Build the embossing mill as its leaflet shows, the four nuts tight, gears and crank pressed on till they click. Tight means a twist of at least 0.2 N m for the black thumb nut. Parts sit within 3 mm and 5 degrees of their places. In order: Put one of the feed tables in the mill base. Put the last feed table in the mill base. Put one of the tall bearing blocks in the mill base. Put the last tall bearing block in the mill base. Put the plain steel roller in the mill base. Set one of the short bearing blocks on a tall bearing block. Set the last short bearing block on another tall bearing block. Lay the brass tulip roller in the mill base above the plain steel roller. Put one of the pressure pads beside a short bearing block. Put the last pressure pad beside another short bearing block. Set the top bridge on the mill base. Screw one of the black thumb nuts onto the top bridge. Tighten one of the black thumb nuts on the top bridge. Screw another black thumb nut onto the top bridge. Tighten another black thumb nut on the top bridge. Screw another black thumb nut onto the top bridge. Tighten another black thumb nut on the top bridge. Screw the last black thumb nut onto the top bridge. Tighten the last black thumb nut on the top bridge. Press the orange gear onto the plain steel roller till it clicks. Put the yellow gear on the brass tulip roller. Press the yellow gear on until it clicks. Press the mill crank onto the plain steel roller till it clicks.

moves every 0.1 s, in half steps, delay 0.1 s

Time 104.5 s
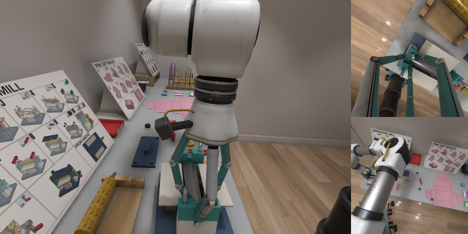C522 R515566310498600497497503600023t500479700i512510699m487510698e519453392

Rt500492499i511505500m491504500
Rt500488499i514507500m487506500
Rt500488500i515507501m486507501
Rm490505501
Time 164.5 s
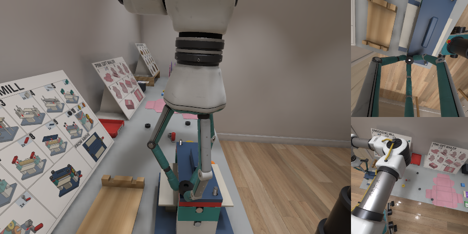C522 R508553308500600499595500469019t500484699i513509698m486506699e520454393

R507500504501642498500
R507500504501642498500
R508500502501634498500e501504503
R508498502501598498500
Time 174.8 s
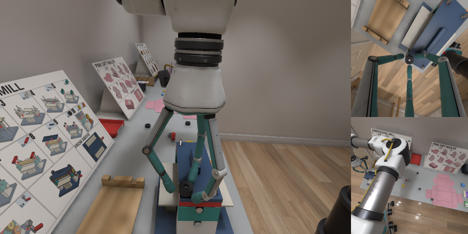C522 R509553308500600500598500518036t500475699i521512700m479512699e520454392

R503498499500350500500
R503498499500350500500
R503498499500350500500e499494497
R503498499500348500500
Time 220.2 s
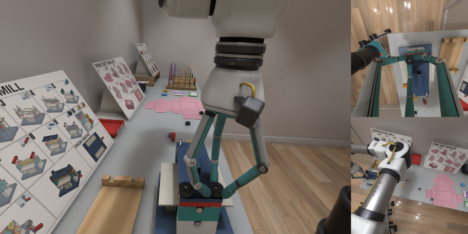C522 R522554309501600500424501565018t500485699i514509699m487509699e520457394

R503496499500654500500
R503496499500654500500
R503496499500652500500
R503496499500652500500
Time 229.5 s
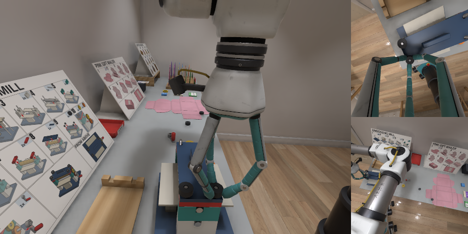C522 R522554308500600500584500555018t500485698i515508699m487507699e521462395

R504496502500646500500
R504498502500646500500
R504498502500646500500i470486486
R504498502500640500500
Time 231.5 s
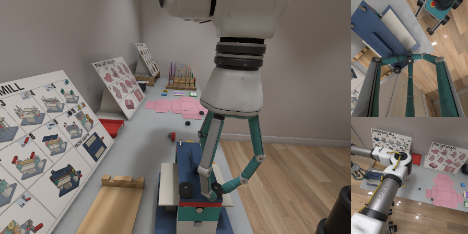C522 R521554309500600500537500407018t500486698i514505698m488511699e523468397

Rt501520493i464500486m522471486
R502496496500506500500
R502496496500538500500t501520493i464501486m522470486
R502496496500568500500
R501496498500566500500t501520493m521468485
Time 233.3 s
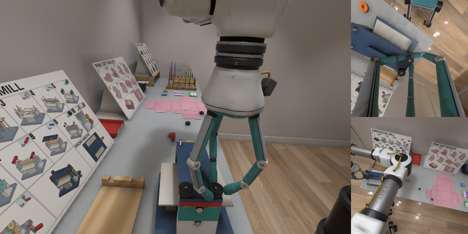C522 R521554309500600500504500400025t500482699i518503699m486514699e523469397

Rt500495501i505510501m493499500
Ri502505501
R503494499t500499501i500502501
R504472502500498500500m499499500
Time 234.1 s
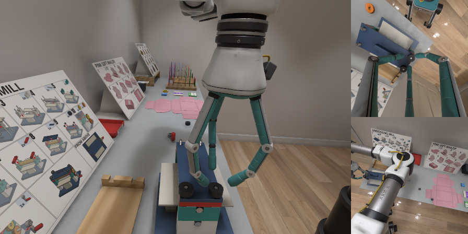C522 R521546311500600499510499401038t500475700i522513700m478513699e523466399

R501466624502420501500e531460619
R502486638502410501500e544462633
R500494643503406499500
R501496644501404498500
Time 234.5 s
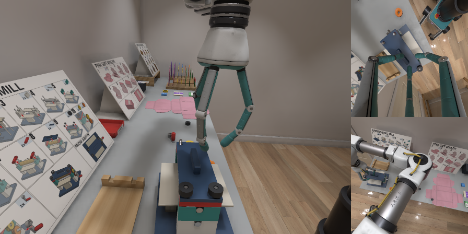C522 R521541331499600500550500414038t500475700i522513700m478513699e527460416

R501496644501404498500
R501498644502404501500
R501498644502404501500
R501498644502404501500
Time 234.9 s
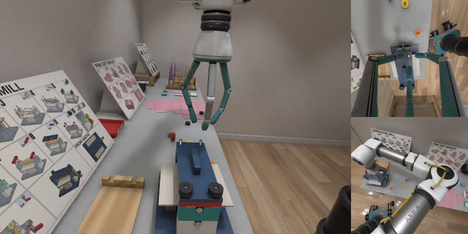C522 R521541353500600499587500450038t500475700i522513700m478513699e538456437

R501498644502404501500
R500498643500404500500
R500496643500404500500
R501496644502404501500
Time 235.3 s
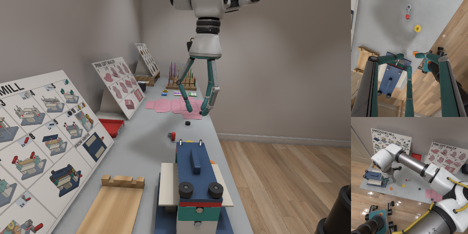C522 R521541376500600499600500500038t500475700i522513700m478513699e554452454

R500496646502404501500
R500498646502404501500
R500498646502404501500
R501498644502404501500
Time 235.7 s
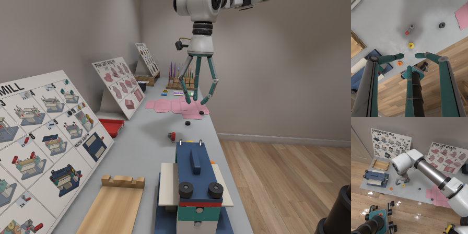C522 R520541400500600500587500549038t500475700i522513700m478513699e572447466

R501496644502402501500e598476537
R500496646500402500500e591478529
R500500643500404500500e581486523
R501518640500408500500
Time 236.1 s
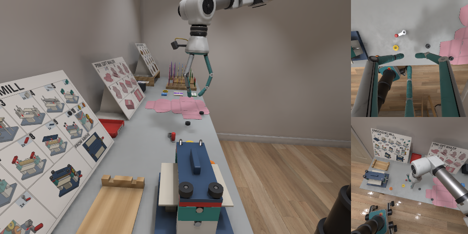C522 R520541423500600500551500586038t500475700i522513700m478513699e587442472

R501540628502414501500
R502574601502432501500
R501602569502452501500
R502624538502472501500
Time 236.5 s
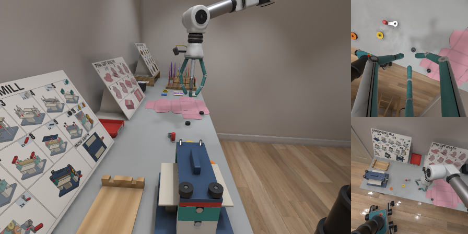C522 R520549442500600500510500600038t500475700i522513700m478513699e596440474

R502632517
R503618506
R502594501
R503560499
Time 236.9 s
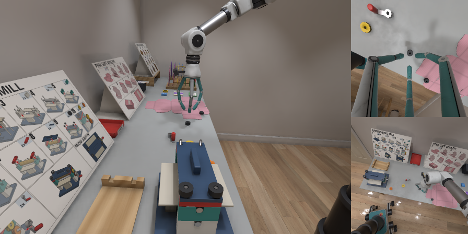C522 R520569446501600500501500600038t500475700i522513700m478513699e588443473

hold
hold
hold
hold
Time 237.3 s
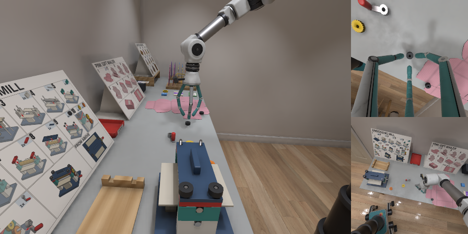C522 R520574446500600500501500600038t500475700i522513700m478513700e584444471

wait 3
R502498496
hold
hold
R503522499
R504544502
R504556502
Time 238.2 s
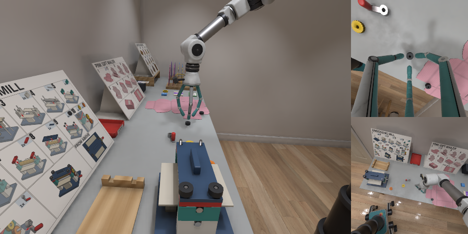C522 R520575445500600500501500600038t500475700i522513700m478513699e584445471

R502552501
R503534499499500502500
hold
hold
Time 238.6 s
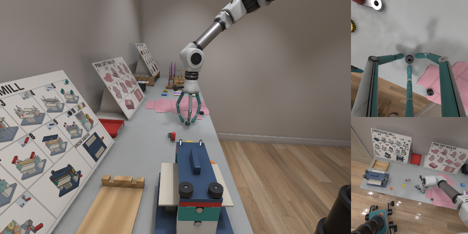C522 R520584446500600500501500600038t500475700i522513700m478513699e579447469

hold
R502498496500500500500
hold
Rt500503500i497499500m502499500
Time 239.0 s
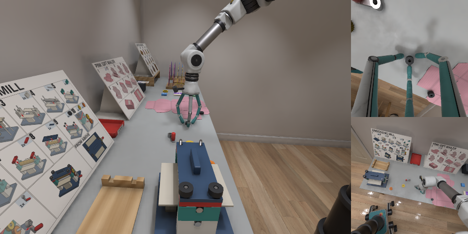C522 R520585446500600500501500600038t500475700i522513700m478513699e579448469

R503496499t500506500i495497500m504498500
hold
Rt500506500i495497500m504498500
Rt500506500i495497500m504497500
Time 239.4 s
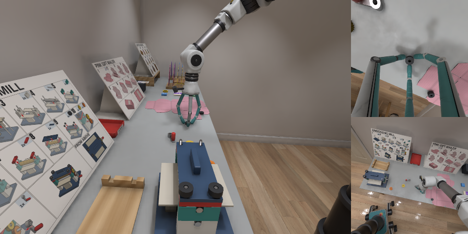C522 R520585446500600500501500600028t500481700i518510700m481511699e578448469

Rt500506500i495497500m504497500
Rt500502500i495497500m504497500
Rt500505498i494496498m506497498
Rt500510496i487493495m513493495
Rt500515494i482490492m518490492
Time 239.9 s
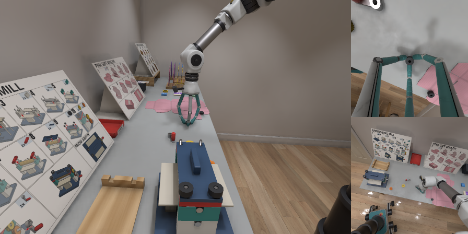C522 R520585446500600500501500600021t500484700i514508700m484509700e579448469

hold
Rm518489493
Rt500512496m517489493
R504492497
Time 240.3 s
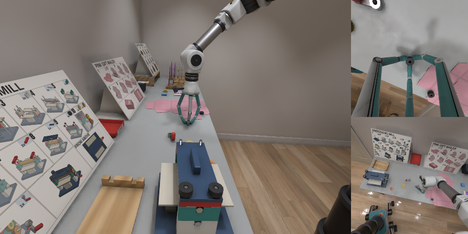C522 R520585446500600500501500600018t500487699i513508700m484510699e579448469

R503470495500498500500
R501444489500494500500
R499418465500478500500
R496406436500458500500e525488509
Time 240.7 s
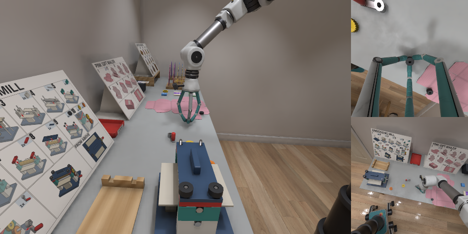C522 R520580445500600500499500600018t500487699i513508699m484509699e580446470

R492414407500436500500e504498502
R489430382500418500500e480508491
R487446370500408500500e457516483
R484454362500404500500
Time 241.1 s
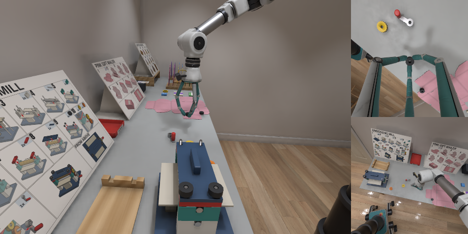C522 R518568431500600500465500594018t500487699i513508699m484509699e582445471

R485458360500402500500
R486458358500402500500
R486458358501402498500i483492493
R486458358500402500500e415514451
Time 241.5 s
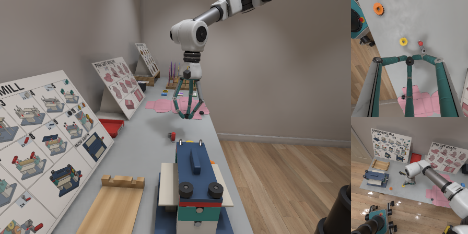C522 R515561409500600499422500563018t500487699i513508699m484509699e573448467

R486458358500402500500e412512443
R485458360500404500500
R487458361500404500500
R485458360500402500500t500511497m519490493
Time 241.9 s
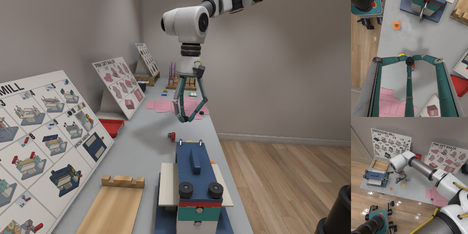C522 R512555387500600500401500515018t500487699i512508699m483509699e559451458

R486458358500402500500
R486458358499402502500
R487460365499406502500
R490466376499414502500e431498413
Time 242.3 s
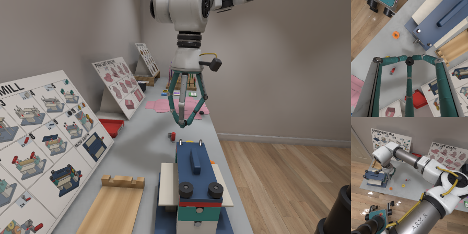C522 R509549365501600500407500462019t500486699i512508699m484509699e544453445

R492484402499434502500
R495504434500454500500
R499510463500474500500
hold
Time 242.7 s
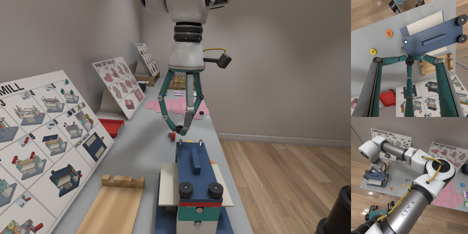C522 R507547350500600500426500432018t500486699i512508699m484509699e535453433

hold
hold
Ri484491493m520491493
hold
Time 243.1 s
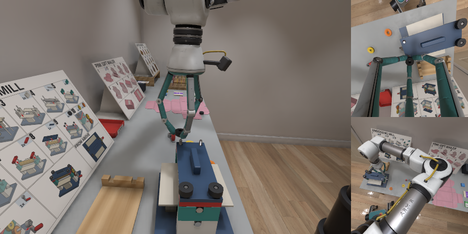C522 R507548349500600500429500430018t500486699i512508699m484509699e533453431

R503500499
R507506499
R509512500t499511496i483492493m520489492
R510516499
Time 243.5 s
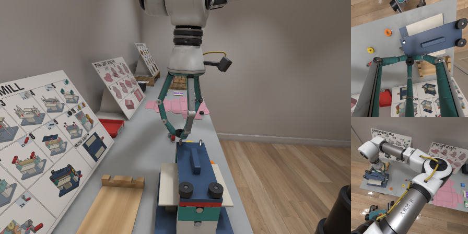C522 R507549349500600500429500430018t500487699i513508699m484510699e533453431

R507518499
R504520497t499511497i482492493m519490493
R503520499
R503516499t499510497i484494494m517490493
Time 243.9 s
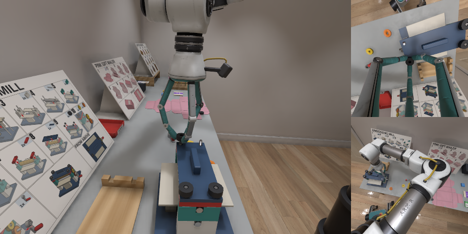C522 R508552349500600500429500430016t500487699i512507698m485509699e533455431

R503508499500508500500t499510497
R504502497500544500500t499510496
R504498497500588500500t499510496
R503500499500622500500
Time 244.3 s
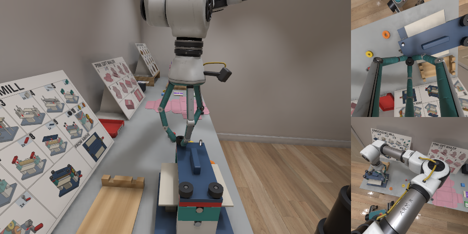C522 R508553349500600500421500438018t500487699i512507699m484510699e533456430

R503500499500638500500
R504498500500644500500e504506505
R504498500500646500500
R504498500500648500500t499509498i482495494m517486493
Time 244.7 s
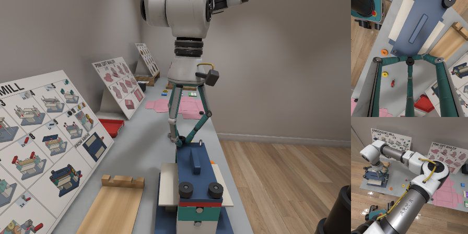C522 R508554349500600500400500507018t500487698i514507699m485512699e534457431

R504498502500648500500
R505500503501648498500t499509497m517485492e504508505
R505500503501648498500
R508500502501650498500
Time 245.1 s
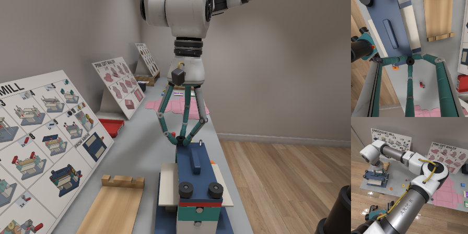C522 R508554349500600500435500576018t500487699i515507699m486511699e534458431

R508500502500650500500t499510497i480497494m516485493
R508498502500648500500e504506505
R510500503501648498500e503502504
R511500501501648498500e504508505
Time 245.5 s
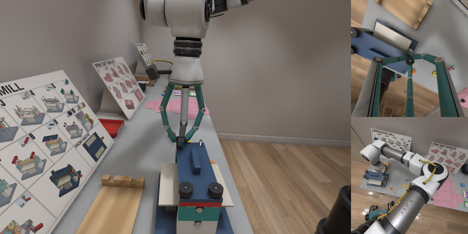C522 R507554349499600499510501599019t500486699i515506699m486510698e534459431

R511500501501648498500i480499494m516485493e504508505
R512500500501648498500
R512498500501648498500
R511500497499648497500
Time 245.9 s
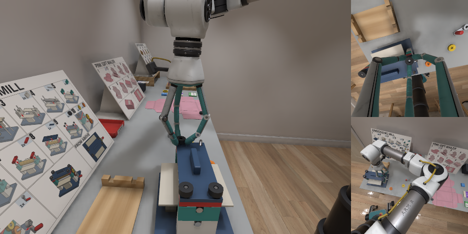C522 R507554349499600500579500562019t500484699i514506699m485508698e535460431

R511500497498648499500
R509498496498648499500t500513496i482500494m516488493
R510498494500648500500e504510502
R508498493501648498500e502506501
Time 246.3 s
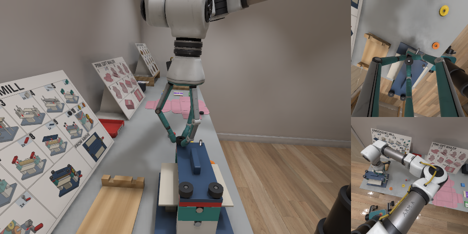C522 R507554350499600500599500486019t500484699i512506698m484506699e536462432

R508498493501648498500i484499495m518490493e502506501
R507498495498648499500e504508502
R506498494498648499500t499513496i485498496m519491493e505512503
R506498494498648499500e506510506
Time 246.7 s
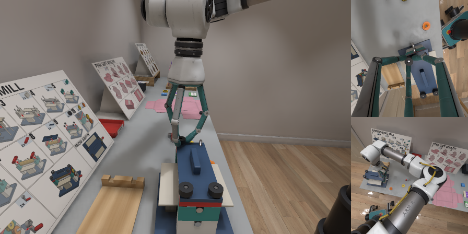C522 R508554350500600500558500419019t500484699i511507698m482506699e536463432

R505498496498640499500
R505498496500602500500t499513496i486497495m520491493
R505498496500560500500
hold
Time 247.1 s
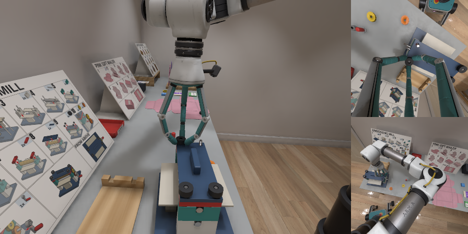C522 R508554349500600500494500400018t500486699i511508699m482507699e536465432

Rt499512496i486495495m521491492
hold
hold
R504498497500498500500t499509498i490496497m516493495
R502498496500488500500t500503499i497499499m505498499
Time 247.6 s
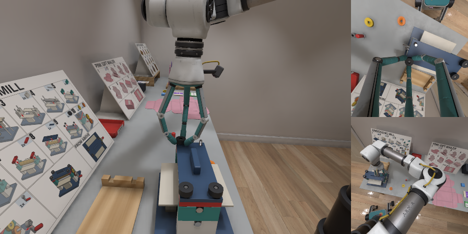C522 R508554349500600500486500401018t500486699i511508699m482508699e536465432

R502498496500450500500t500499500i500501500m499500500
R502498496500406500500t500499500i501501500m499501500
R502498496500372500500t500499500i502501500m499502500
R501498498500356500500t500498500i503501500m499502500
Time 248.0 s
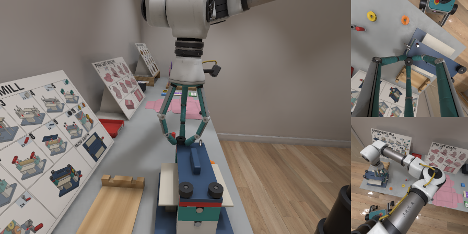C522 R508554349500600500507500400022t500483699i512508699m480508699e536465431

R501498498500350500500t500494500i506503500m496503500e498486504
R499498497500348500500t500493499i507503500m497503500
R499496497500348500500t500494499m499502500
R501496498500348500500t500498500m502501500
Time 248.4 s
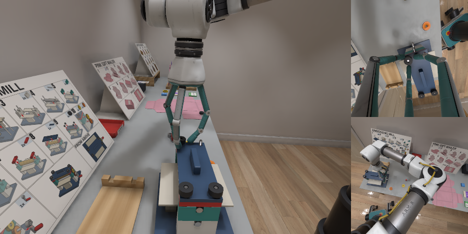C522 R508554349500600500576500435033t500477699i518511699m477511700e535463431

R502496501499348502500
R502498501499346502500t500502501e500484504
R503498499500346500500t500501500
R503498499500346500500i501500500
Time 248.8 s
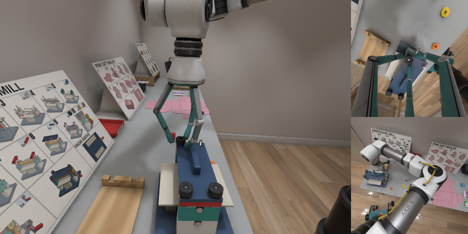C522 R508554349500600500599500512036t500475699i520512699m479512699e535462431

R501496498500348500500
R501498498500348500500
R501496498500348500500
R501496498499346502500
